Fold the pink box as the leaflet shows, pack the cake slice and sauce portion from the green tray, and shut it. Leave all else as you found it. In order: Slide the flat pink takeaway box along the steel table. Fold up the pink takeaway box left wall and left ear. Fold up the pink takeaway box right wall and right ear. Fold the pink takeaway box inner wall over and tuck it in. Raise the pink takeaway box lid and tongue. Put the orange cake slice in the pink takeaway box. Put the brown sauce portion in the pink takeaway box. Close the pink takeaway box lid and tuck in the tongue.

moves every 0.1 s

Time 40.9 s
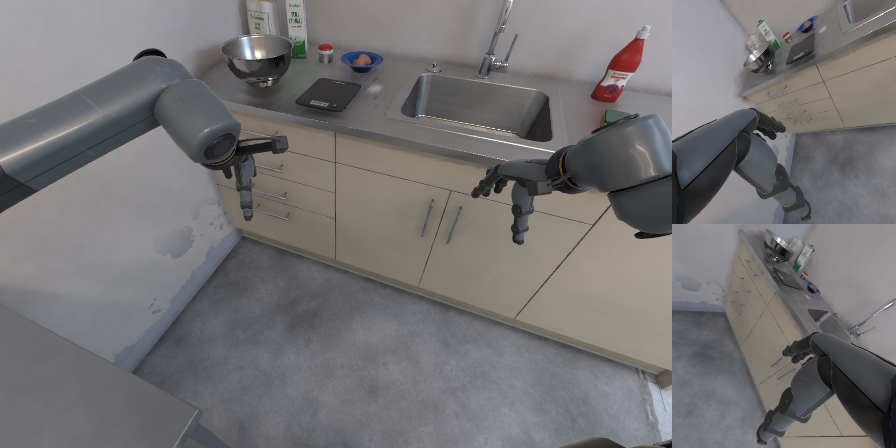C547 R571605350499600499479501598096t517487622i529606623m506607625r482607621e595499259 L458601362500600501522501403096t517513622i529394623m506393625r482393621e394557281

R498500501 L498501501 B497499536
B497499545
L498501499 B496499553
R499499499 L499499498 B495499560
R499499499 L499499498 B495499566
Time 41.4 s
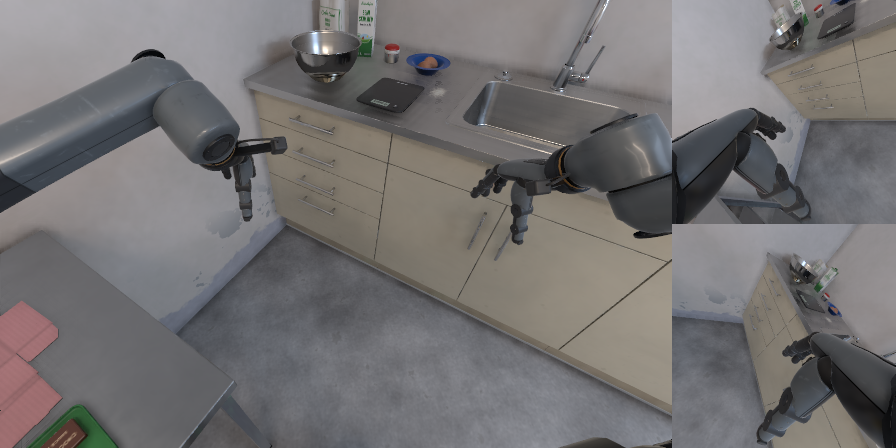C547 R571605349499600499479501598096t517487622i529606623m506607625r482607621e596499257 L458601361500600501522501403096t517513622i529394623m506393625r482393621e395557282

B495499571
B494499576
R499500501 B494499579
B494499580
B494499580
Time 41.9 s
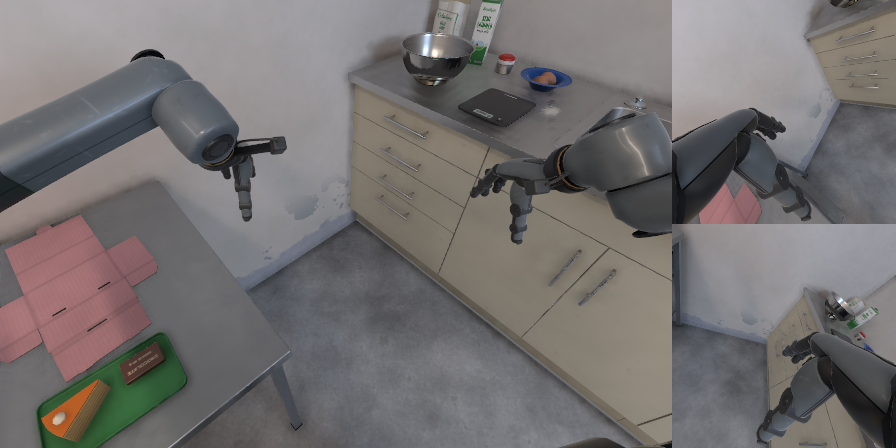C547 R571605350499600499479501598096t517487622i529606623m506607625r482607621e596499257 L458602361500600501522501403096t517513622i529394623m506393625r482393621e396557282

B494499579
B495499576
B495499572
B496499567
B496499560
